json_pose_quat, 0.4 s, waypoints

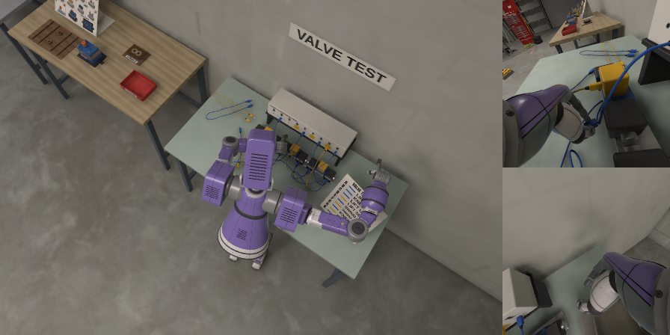R 421 -522 325, 30 54 -79, 38 -82 -42, 14, tips 15 27 124, 15 68 125, 7 43 74, -10 40 66. L 490 57 65, 28 -13 -95, 1 -99 13, 1, tips 18 -36 123, 17 -59 125, 7 -45 63, -10 -43 56. Base. Camera -582 -171 2198, 39 12 -91, 35 -94 2
{"right": {"position": [0.421, -0.522, 0.325], "rotation": [0.259, -0.933, -0.150, -0.201], "gripper": 0.014, "thumb": [0.015, 0.027, 0.124], "index": [0.015, 0.068, 0.125], "middle": [0.007, 0.043, 0.074], "ring": [-0.010, 0.040, 0.066]}, "left": {"position": [0.490, 0.057, 0.065], "rotation": [0.066, 0.988, 0.012, 0.141], "gripper": 0.001, "thumb": [0.018, -0.036, 0.123], "index": [0.017, -0.059, 0.125], "middle": [0.007, -0.045, 0.063], "ring": [-0.010, -0.043, 0.056]}, "base": [0.000, 0.000, 0.000]}

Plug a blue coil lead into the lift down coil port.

{"right": {"ring": [-0.010, 0.040, 0.065]}, "left": {"position": [0.491, 0.058, 0.065], "rotation": [0.087, 0.982, -0.106, 0.129], "gripper": 0.000, "thumb": [0.019, -0.055, 0.116], "index": [0.020, -0.040, 0.117]}}
